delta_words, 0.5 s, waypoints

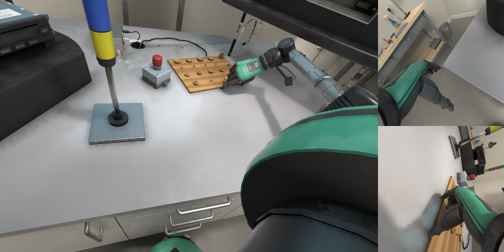R 257 391 586, -20 90 38, -89 0 -45, 67, tips 15 -12 123, 15 95 126, 6 44 75, -10 40 66, -21 40 59. L -468 318 -50, 1 100 -1, 97 -1 -25, 96, tips 15 12 123, 21 -106 124, 4 -106 125, -13 -107 122, -28 -104 102. Base. Head -42 38. Camera 1165, 14 75 64, 98 -18 0

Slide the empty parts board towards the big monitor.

R left 38 down 4 away 64 tipaway 8 cw 13 tipleft 3 close 1t500500499i501498500m500500500r500500500l499500500 L left 1 up 1 away 1 tipaway 0 B500500500 E500499
